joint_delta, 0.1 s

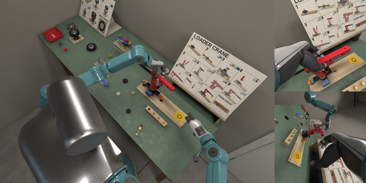R joints 53 68 -52 106 118 -37 -70, 506 -229 196, 45 31 -84, 19 89 42, 60, tips 15 9 124, 24 84 125, 6 84 125. L joints 63 19 -37 90 45 -88 50, 582 79 223, -10 -39 -91, -99 2 10, 15, tips 15 -31 124, 24 -61 125, 6 -61 126. Torso joints 349. Base. Camera 78 -275 1043, 35 39 -85, 74 -68 0

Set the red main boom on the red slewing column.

R500500500500500500500499t500500500i500500500m500500500 L478514500542477524507485t501488497i499506498m499507497 B500500500
